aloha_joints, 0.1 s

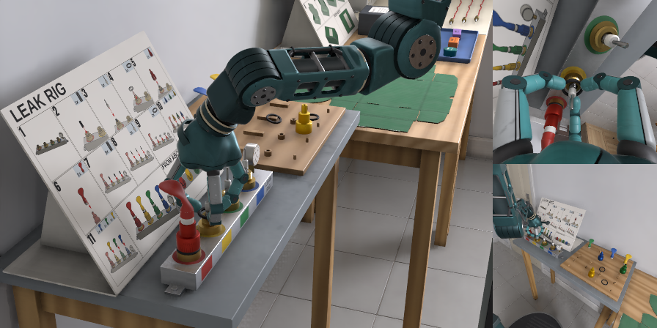R joints -36 10 86 -31 -70 -127, 436 191 45, 0 0 -100, -98 22 0, 28, tips 0 -25 136, 16 9 137, -20 12 137. Torso joints 842. Base. Camera 262 1167 605, 11 -90 -43, -99 -12 0
[-0.625, 0.167, 1.507, -0.541, -1.224, -2.225, 0.19, 0.000, -0.025, 0.136, 0.016, 0.009, 0.137, -0.020, 0.012, 0.137, 0.842, 0.000, 0.000, 0.000]

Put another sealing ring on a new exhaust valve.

[-0.629, 0.164, 1.500, -0.544, -1.217, -2.217, 0.09, 0.000, -0.022, 0.135, 0.013, 0.008, 0.135, -0.016, 0.011, 0.135, 0.842, 0.000, 0.000, 0.000]
